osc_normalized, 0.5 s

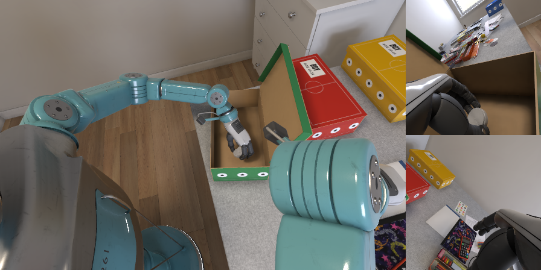R 585 -66 404, 0 0 -100, 100 0 0, 96, tips 15 -12 123, 21 106 124, 4 106 125. L 505 247 60, -8 -14 -99, -54 84 -7, 30, tips 15 -23 125, 22 -67 125, 4 -69 126. Camera 393 -136 784, 1 57 -82, 97 -20 -13

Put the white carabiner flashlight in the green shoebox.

[0.000, -0.001, 0.000, 0.000, 0.000, 0.000, -1.00, 0.000, 0.000, 0.000, 0.000, 0.000, 0.000, 0.000, 0.000, 0.000, -0.001, 0.003, -0.199, 0.000, 0.000, 0.000, 0.32, -0.001, 0.056, 0.007, 0.003, -0.029, 0.003, -0.001, -0.026, 0.006]
